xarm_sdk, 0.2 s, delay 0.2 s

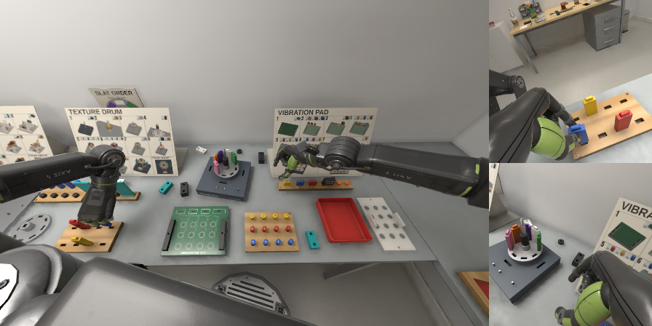R 479 -6 164, -17 38 -91, 91 42 0, 28, tips 15 17 124, 15 77 125, 6 43 74, -10 40 66, -21 39 59. L 188 533 94, -11 35 -93, 96 30 0, 0, tips 14 -35 124, 16 -55 125, 6 -44 65, -10 -41 57, -21 -40 52. Base. Camera 98 22 612, 64 16 -75, 25 -97 0
right.set_servo_cartesian([479.5, -6.3, 164.2, 179.9, -24.9, 114.9])
right.set_gripper_position(247)
right.move_thumb(15.3, 17.0, 124.1)
right.move_index(14.8, 76.6, 125.5)
right.move_middle(6.0, 43.3, 74.0)
right.move_ring(-10.0, 40.0, 65.9)
right.move_little(-20.9, 38.7, 59.4)
left.set_servo_cartesian([187.7, 532.6, 94.4, -179.8, -21.6, 107.1])
left.set_gripper_position(0)
left.move_thumb(14.1, -35.1, 123.5)
left.move_index(16.3, -54.5, 125.4)
left.move_middle(6.4, -43.8, 65.4)
left.move_ring(-9.9, -41.2, 57.4)
left.move_little(-21.5, -40.1, 52.3)
base.move(0.0, 0.0, 0.0)

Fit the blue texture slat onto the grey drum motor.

right.set_servo_cartesian([479.2, -6.4, 164.2, 179.8, -24.8, 114.9])
right.move_thumb(15.2, 17.1, 124.1)
right.move_index(15.0, 76.3, 124.7)
right.move_middle(5.9, 43.4, 73.8)
right.move_ring(-10.1, 40.0, 66.1)
right.move_little(-20.7, 38.8, 59.4)
left.set_servo_cartesian([186.8, 532.7, 136.6, -179.9, -22.0, 108.4])
left.move_thumb(19.2, -63.0, 111.5)
left.move_index(22.0, -26.2, 109.7)
left.move_middle(6.5, -44.8, 63.0)
left.move_ring(-9.9, -41.5, 56.9)
left.move_little(-21.2, -40.4, 51.8)
